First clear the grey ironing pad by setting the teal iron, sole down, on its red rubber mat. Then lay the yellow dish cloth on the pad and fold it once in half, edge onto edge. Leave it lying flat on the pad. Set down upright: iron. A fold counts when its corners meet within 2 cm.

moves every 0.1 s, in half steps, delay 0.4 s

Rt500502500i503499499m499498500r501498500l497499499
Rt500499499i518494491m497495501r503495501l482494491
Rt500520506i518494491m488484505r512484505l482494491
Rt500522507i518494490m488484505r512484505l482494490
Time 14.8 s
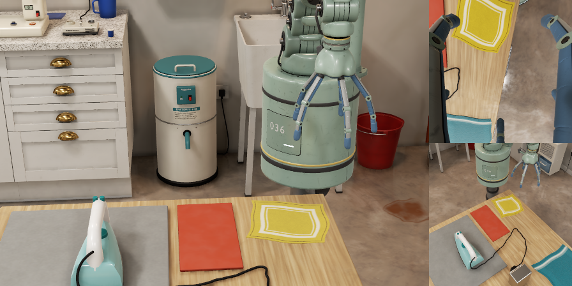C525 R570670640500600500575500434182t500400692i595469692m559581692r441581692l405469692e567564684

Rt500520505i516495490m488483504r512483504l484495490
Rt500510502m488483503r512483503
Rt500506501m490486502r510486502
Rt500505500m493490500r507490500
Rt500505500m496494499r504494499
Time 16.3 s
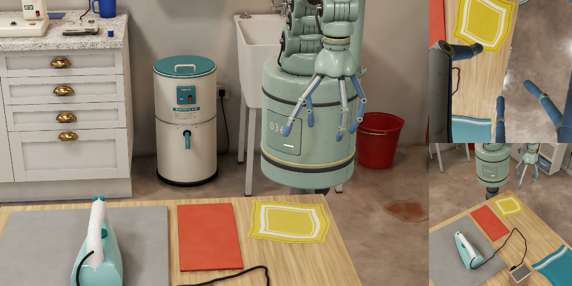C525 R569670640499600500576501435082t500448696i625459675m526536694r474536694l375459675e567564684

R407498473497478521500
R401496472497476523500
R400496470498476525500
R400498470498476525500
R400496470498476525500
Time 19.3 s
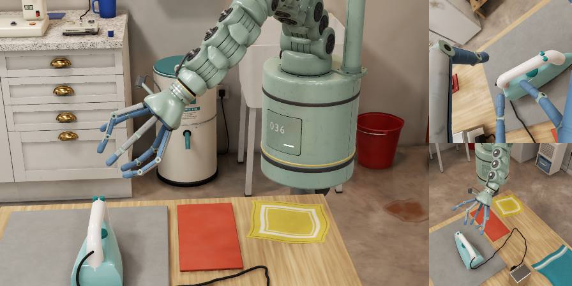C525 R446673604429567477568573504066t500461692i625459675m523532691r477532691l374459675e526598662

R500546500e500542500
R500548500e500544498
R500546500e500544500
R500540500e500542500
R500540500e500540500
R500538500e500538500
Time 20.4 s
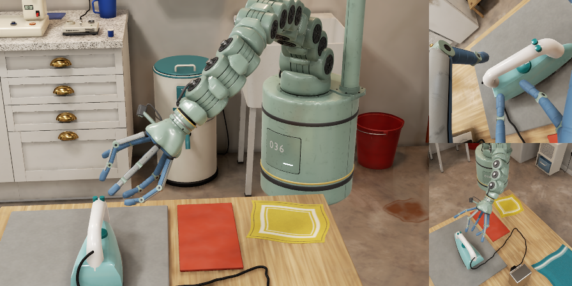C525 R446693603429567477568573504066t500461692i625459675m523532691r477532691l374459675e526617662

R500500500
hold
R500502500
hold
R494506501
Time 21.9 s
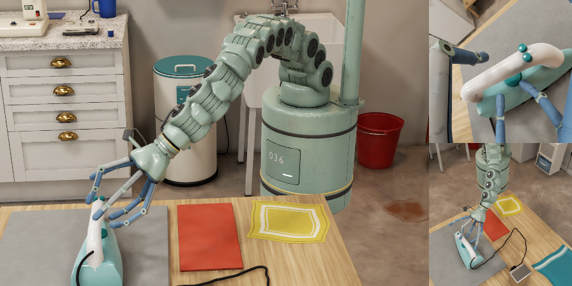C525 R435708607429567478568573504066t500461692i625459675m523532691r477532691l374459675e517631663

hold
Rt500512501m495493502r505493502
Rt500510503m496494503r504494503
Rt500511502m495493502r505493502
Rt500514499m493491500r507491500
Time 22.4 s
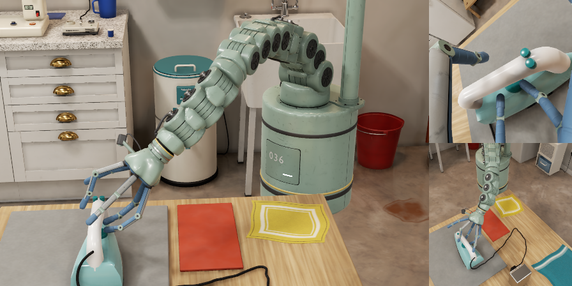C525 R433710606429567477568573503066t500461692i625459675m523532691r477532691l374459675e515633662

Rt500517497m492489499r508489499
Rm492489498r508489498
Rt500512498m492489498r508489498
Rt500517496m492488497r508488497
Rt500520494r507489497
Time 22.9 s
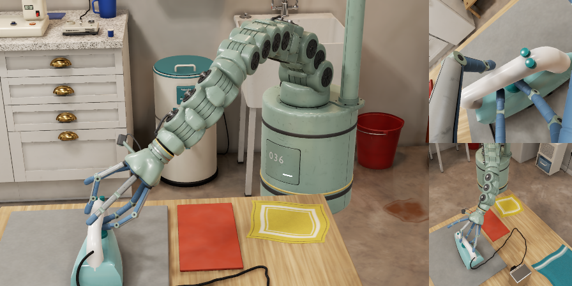C525 R433710606429567477568573503030t500482693i625459675m513519693r486519694l374459675e515633662

Rt500524491m494491497r506490497
Rt500525490m495491497r506490497
Rt500525489m495491497r506490497
Rm495491496r505490496
hold
hold
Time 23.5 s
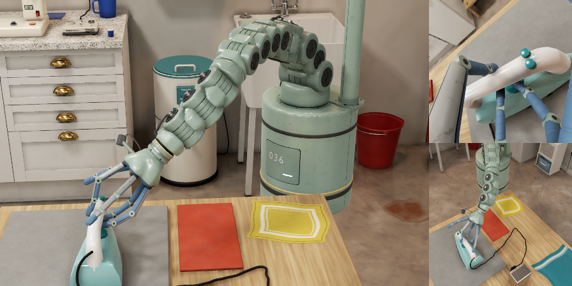C525 R432710606429567477568573503025t500484694i625459675m511516694r488517695l374459675e515633662

R506490499
R506474499
R506456501
R509440504t500501499m491489495r510488495
R530436513m490488495r512487495
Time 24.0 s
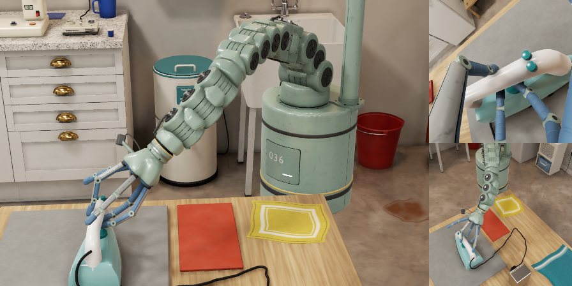C525 R432710606429567477568573503024t500486693i625459675m512516694r487517695l374459675e515633662

R553450524500498500500t500500498m489488495r512487495
R569470531t500503498m490488495r511488495
R577488537500498498500t500506497m490489495r510489495
R579496537t500508497m490489495r510489495
R579494537500498500500e566468517
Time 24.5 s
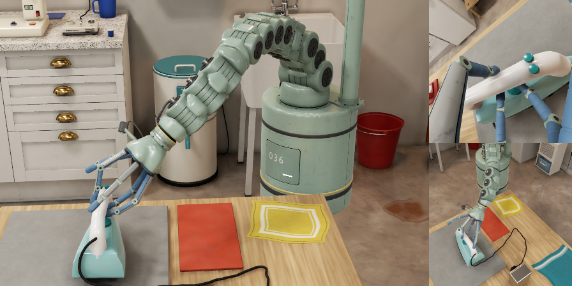C525 R437699608429567477568573504027t500487692i625459675m513518695r486519695l374459675e521622666

R581494536e566470517
R583494536501498498500
R583494536
R583496536501498498500t500504500
R582496534t500506501
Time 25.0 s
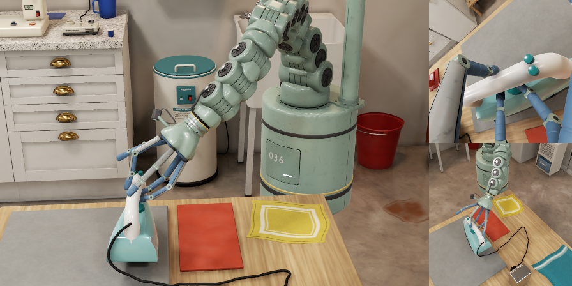C525 R457698617429566474567574505026t500487691i625459675m513517694r486519695l374459675e540613671

R583496536501498498500t500508500
R582500534t500510498
R580498532501498498500t500511495
R569510531t500510493
R555522522
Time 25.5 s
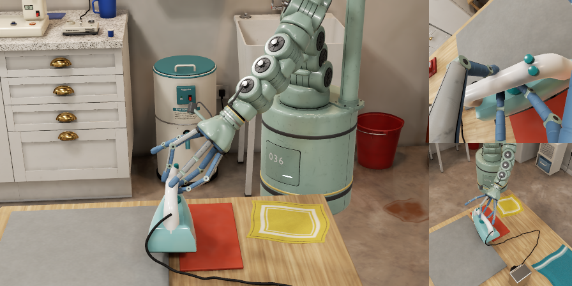C525 R478698627430566473567574506026t500487694i626459675m513517694r486519695l374459675e562610677

R536530514
R520528506
R509518502
hold
hold
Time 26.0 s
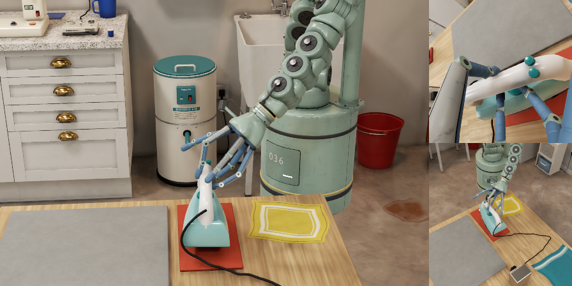C525 R495702635431566472567573507025t500489691i626459675m513517694r486519695l374459675e578613680

R500494502500498500500
hold
R502494501
hold
hold
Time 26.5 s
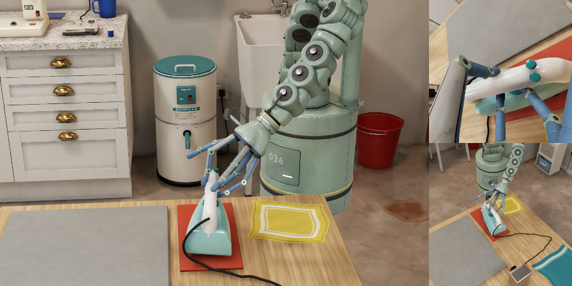C525 R496706635431567473568573508025t500489691i626459675m512517694r486519695l374459675e579616680

hold
hold
hold
R500498502500496500500
R501502504500492500500
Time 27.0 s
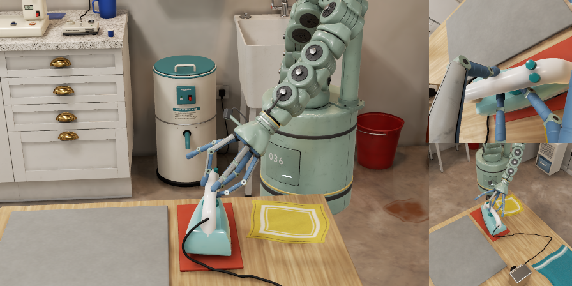C525 R496706635431567472568573508025t500489691i626459675m512517694r486519695l374459675e579616680

R499506506500486500500
R498508509500484500500
R498506509502486500500
R499502506502490500500
R501502504500494500500
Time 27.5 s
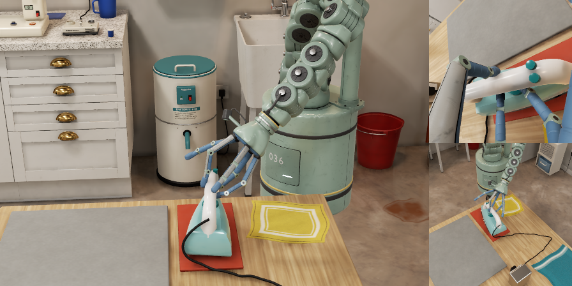C525 R496707635432567469567573511024t500489691i625459675m512517694r486519695l374459675e581619681

R500506502
R502508501
R502510501t500501501
R504508501t500503501m495491497r505491497
Rt500506500m497493498r502493498
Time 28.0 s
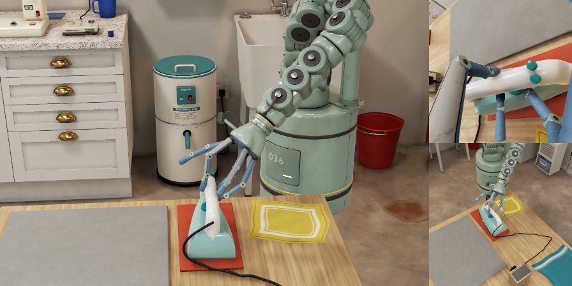C525 R495710636435566463565574517024t500489691i626459675m512517694r487518695l374459675e583625682

Rt500511498m500495499r499496499
Rt500515495m501495499r498496499
Rt500517492m502495499r497496499
hold
hold
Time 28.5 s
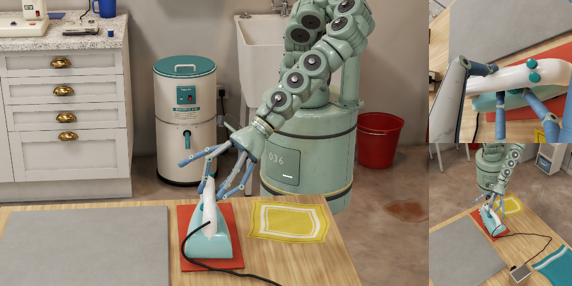C525 R495712636435566463565574517017t500485694i626459675m508511692r491512693l374459675e584626682

Rt500498500m498497499r502497499
Rt500496501m496495499r504495499
Rt500496501m496493498r504494498
Rt500501499m496493498r504494498
Rt500507497m498495498r502494498
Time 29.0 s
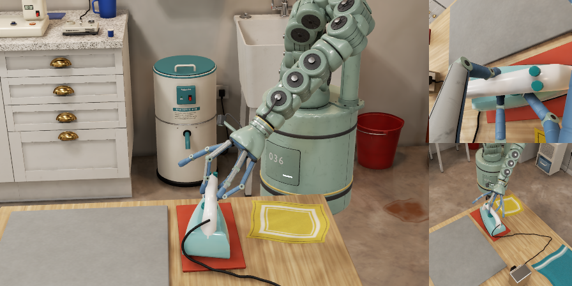C525 R495711636435566463565574517014t500491691i626459675m508511692r491513693l374459675e584626682

Rt500512496m499495498r501495498
hold
hold
Rt500506498
Rt500509498
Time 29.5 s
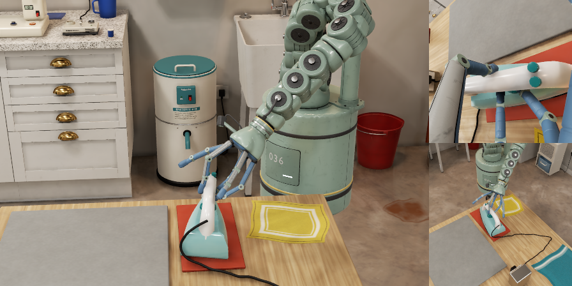C525 R495712636435566463566574517013t500485692i626459675m506509692r493510692l374459675e584626682

Rt500512496
Rt500515495
Rt500517493
Rt500519492
hold
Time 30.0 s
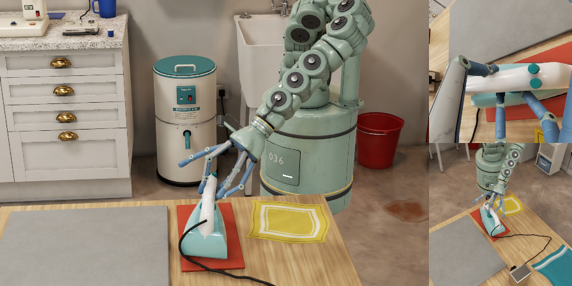C525 R495712636435566463566574517013t500486693i626459675m507509692r493510692l374459675e584626682

hold
hold
hold
hold
hold
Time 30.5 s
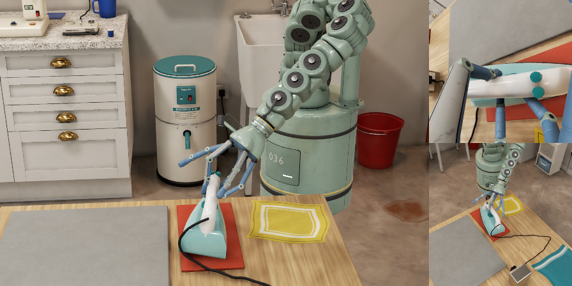C525 R495712636435566463566574517006t500494690i626459675m506508692r493510692l374459675e584626682

hold
Rt500491503
Rt500486504
Rt500484504r503496499
Rt500495500
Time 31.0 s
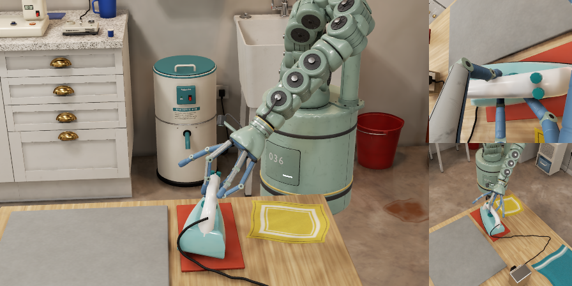C525 R495711636435566463566574517006t500494690i626459675m506508692r493509692l374459675e584626682

Rt500509497
Rt500523492r502497498
hold
Rt500519495
Rt500518495r503496498
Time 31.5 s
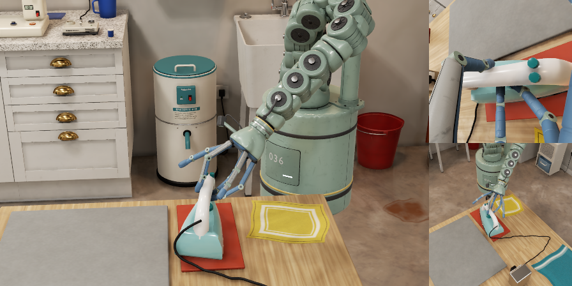C525 R496712636435567463566573517017t500476694i626459675m506508692r494508692l374459675e584626682

Rt500517495
Rt500519494
Rt500515494
Rt500511494
hold
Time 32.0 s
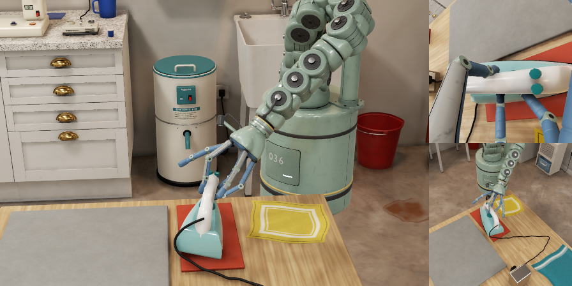C525 R495712636435566463566574517007t500491692i626459675m506508692r494509692l374459675e584626682

hold
hold
hold
Rt500495500m501502500r499502500
Rt500491498m505506499r495506499
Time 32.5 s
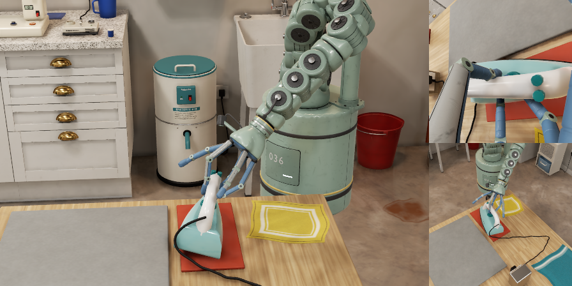C525 R495712636435566463566574517005t500494690i626459675m506508691r494508691l374459675e584626682

hold
R502506500t500492497m505506498r495506498
Rt500492497m507509500r494509500
R502504501t500492497m508511501r492511501
Rt500490498m509512502r491512502
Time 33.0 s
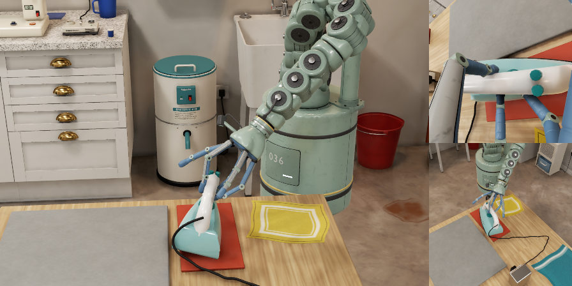C525 R495712636435566463566573517021t500481690i626459675m509513691r491513690l374459675e584626682

Rt500487499m508511501r491512501
Rt500486501
Rt500493503m503504500
Rt500502503
Rt500506502m501501500
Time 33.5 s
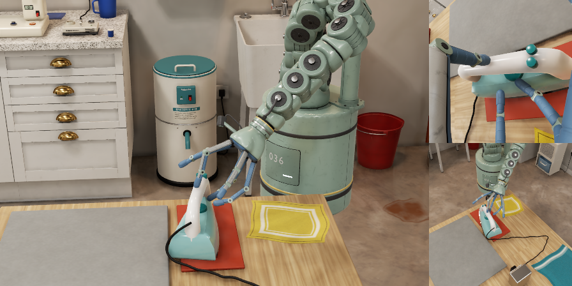C525 R496712636435567463566573517061t500461687i626459675m521529691r479529691l374459675e584627682

hold
hold
R498500500502506500500
R498498499504512499500
R497498495504516501500
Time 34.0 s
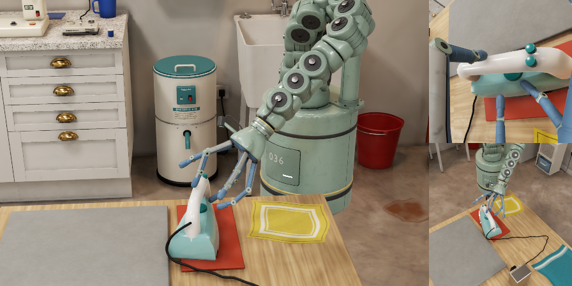C525 R496712636435567463566573517070t500458691i626459675m524533691r476533691l374459675e584627682

R496496493505522503500
R493496496507528502500
R490496492507532502500
R488498495509534502500
R490498494509532502500
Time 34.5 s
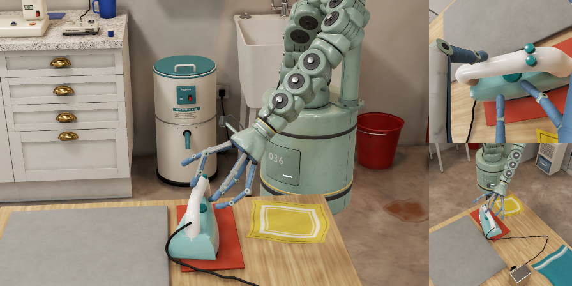C525 R495712636431568474567573512070t500458691i626459675m524533691r476533691l374459675e578620677

R492498494507528502500
R493500498505524503500
R493500498505518503500
R495500497503512503500
R498502499500506502500
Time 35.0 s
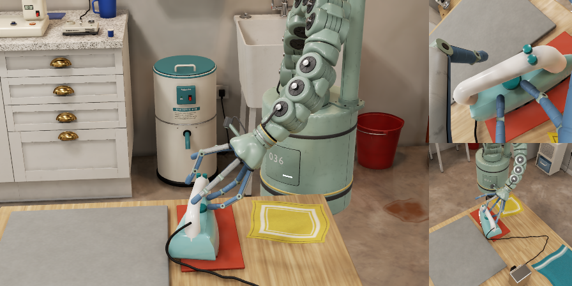C525 R492711636427568500568573497070t500458691i626459675m524533691r476533691l374459675e567618666

hold
hold
hold
Rt500514500m493490500r507490500
Rt500509503m496494503r504494503
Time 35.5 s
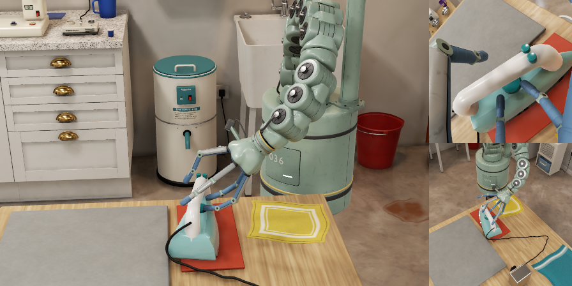C525 R491711637426567509567574492070t500458691i626459675m524533691r476533691l374459675e564621662

Rt500509503m495494503r504494503
Rt500512501m494492501r506492501
Rt500515499m492489499r508489499
Rt500515497m492489498r508489498
Rt500512497m492489498r508489498
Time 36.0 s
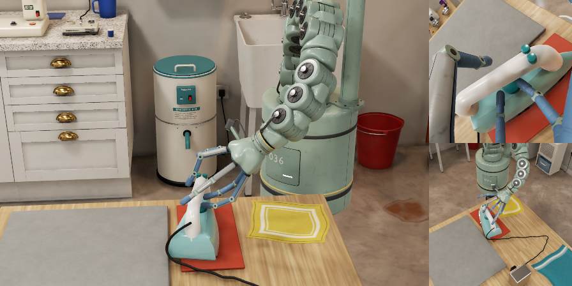C525 R490711637426567509566574492052t500469694i626459675m519526694r480527694l374459675e564621662

Rt500518495m492488497r507490498
Rt500519494r508489497
Rt500521492
Rt500524490r506490496
Rt500525489m494490496
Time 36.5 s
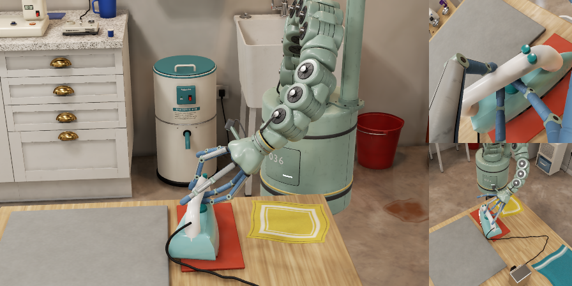C525 R490711637426567509566574492024t500482694i626459675m511516694r489515694l374459675e564621662

R502496500t500525489m494490496r506491497
R504484499
R504470499500498500500
R510464498500492500500t500503499
R516466498500486502500t500503500m489487495r510488495
R524474498500480502500m489487495r510488495
R526486498500478500500t500505499m490488495r509489495
R522492499502480500500t500507498m491489495r508491496
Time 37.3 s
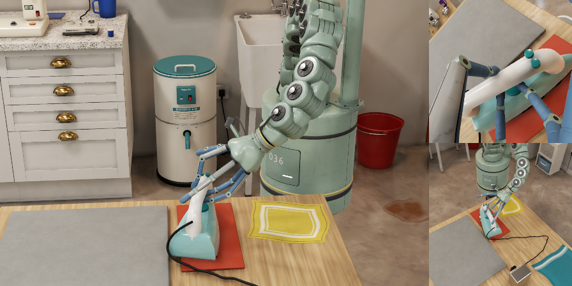C525 R491708636426567508567574492025t500488691i626459675m514519695r487518696l374459675e565617664

R516498498501486498500t500508497m491489495r507492497
hold
R504494501500498500500
hold
hold
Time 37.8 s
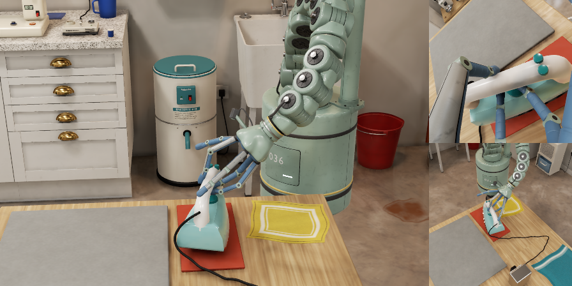C525 R496705635426567495567575504021t500488693i626459675m512517695r489515695l374459675e572614670

hold
hold
Rt500500499
hold
Rt500501498
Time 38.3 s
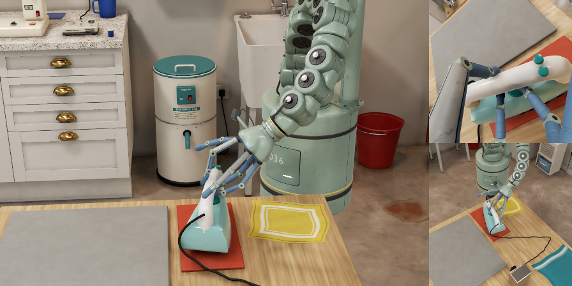C525 R496705635426567494566575505021t500489692i626459675m512517695r489515695l374459675e573614670

Rt500503497
Rt500506497
R502494500502498500500t500508498r505492497
R500494500502494500500
R499496502500490500500
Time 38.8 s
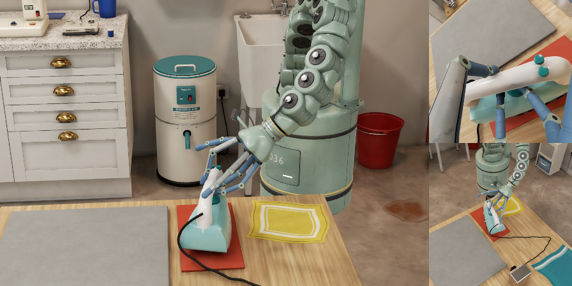C525 R496705635426567494567574505022t500487692i626459675m512516695r490514695l374459675e573614670

R496498501500484498500
R492498502500480500500
R492502502500478500500
R496504501502480500500
R497508503502486500500
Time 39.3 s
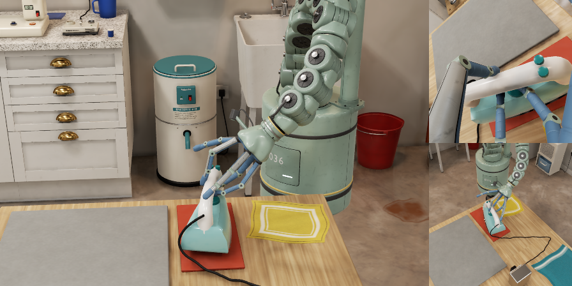C525 R496706634426567490566574509021t500488692i626459675m512517695r489515695l374459675e573614672

R499510502500492498500
R502510501
R504510501
R502510501502500500500
R502506501
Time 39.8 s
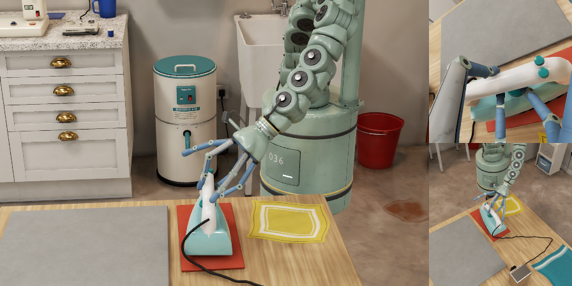C525 R494708634429567478564575520021t500488692i626459675m512517695r489515695l374459675e575617675

Rt500502500
Rt500504499m494490496r504494497
Rt500507498m495491497r503494498
Rt500511496m495491497r502494498
Rt500513495m507509500r494509500
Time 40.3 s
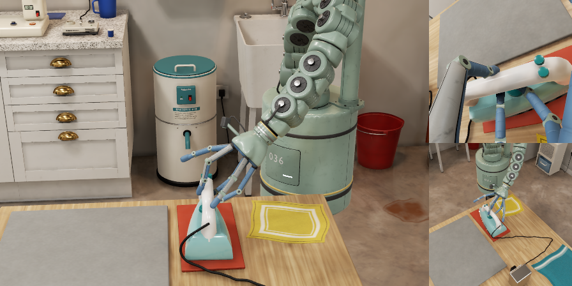C525 R494712633429567477564574520019t500487692i626459675m511515694r491513695l374459675e576619674

Rt500515494m505507499r495507499
Rt500516493m505506498r495506498
R504508499t500515493m506509499r493509500
R504510499t500513493m509512501r491512501
Rt500511495m506509502r492510502
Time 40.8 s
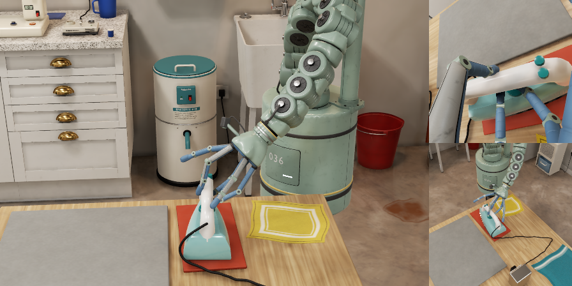C525 R494711634429567477564574520024t500488692i626459675m514519694r488516694l374459675e575619675

Rt500507497
Rt500503500
Rt500501501
Rt500500502
Rt500501500
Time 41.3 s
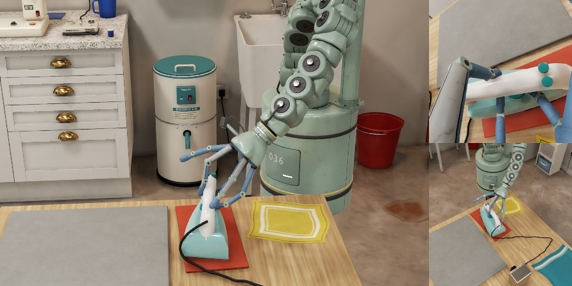C525 R493711634429567477564574520045t500493689i626459675m524533694r477531695l374459675e575619674

Rt500503498
Rt500507496
Rt500510494
Rt500512493m500499500
Rt500513493
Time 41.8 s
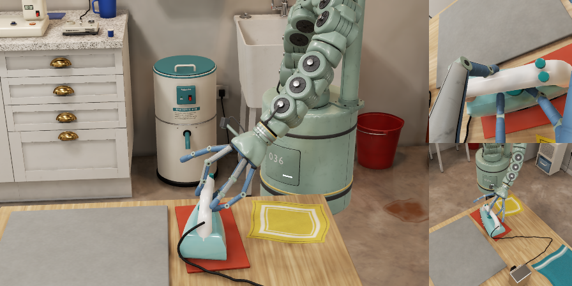C525 R494712634429567477564574521050t500486694i626459675m524533694r477532695l374459675e575619674

Rt500512495
Rt500511497
Rt500509500
Rt500510500
Rt500508500
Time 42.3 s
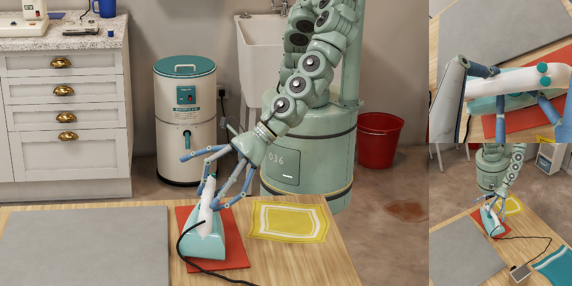C525 R494711634429567477564574521046t500490689i626459675m523532694r477532695l374459675e575619674

Rt500508498
Rt500508496
Rt500508493
R500504500t500505494
R494502499t500506493
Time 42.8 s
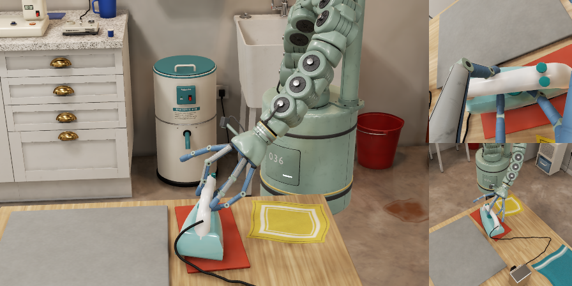C525 R493711634429567477564574520048t500488694i626459675m523532694r477532695l374459675e575619674

R491502498t500507495
R491500498t500507497m501501500
R496500499t500506501
R500500500t500510500
Rt500511500
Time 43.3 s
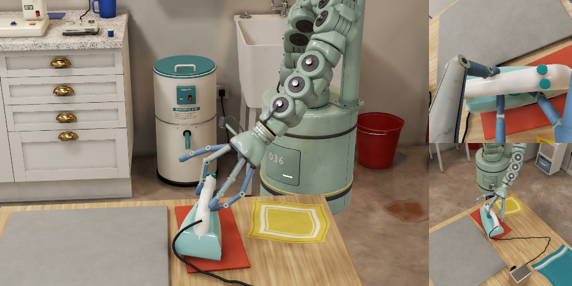C525 R492711634429567478564574521047t500489689i626459675m523532694r477532695l374459675e574619674

Rt500507501
Rt500504500
Rt500490499
Rt500493497
Rt500493497
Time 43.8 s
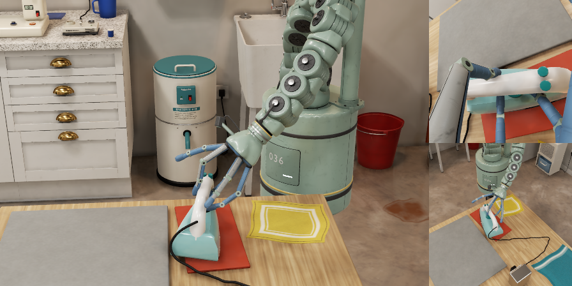C525 R491711633429567477564574521046t500492693i626459675m524532694r477532695l374459675e573619674

Rt500494497
Rt500494496
R500504502500500500500t500493496
R499502502t500486500
Rt500486502m500500499r499501498
